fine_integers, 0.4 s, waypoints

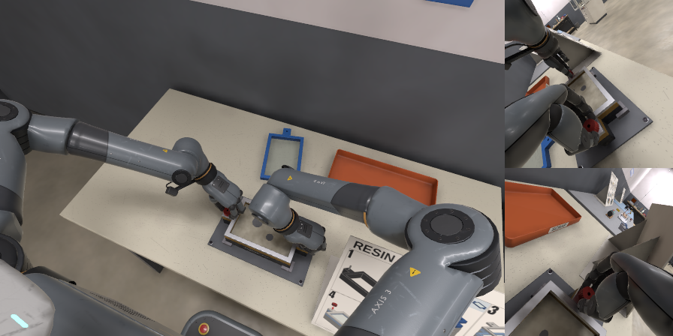R 443 -173 940, 0 0 -100, 11 -99 0, 18, tips 17 29 123, 25 64 124, 6 63 124, -13 40 60. L 444 65 941, 0 1 -100, 7 100 1, 18, tips 16 -29 123, 25 -63 125, 6 -63 124, -13 -41 60. Base. Camera 156 -164 1699, 50 24 -83, 39 -92 -3
44275,-17319,94032,-31354,-1735,41,1779,1728,2898,12330,2503,6365,12411,560,6288,12438,-1325,4034,6023,44440,6474,94098,-1050,-31391,-122,1776,1635,-2893,12284,2497,-6314,12457,560,-6325,12391,-1328,-4052,5966,0,0,0

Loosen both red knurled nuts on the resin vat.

44308,-17230,94107,-30008,-9263,4,284,1927,5087,11617,2406,5203,12031,560,5125,11948,-1324,4084,5815,44453,6309,94086,6484,-30680,-51,314,1916,-4902,11601,2403,-5212,12103,560,-5323,11989,-1333,-4192,5688,3,0,-3
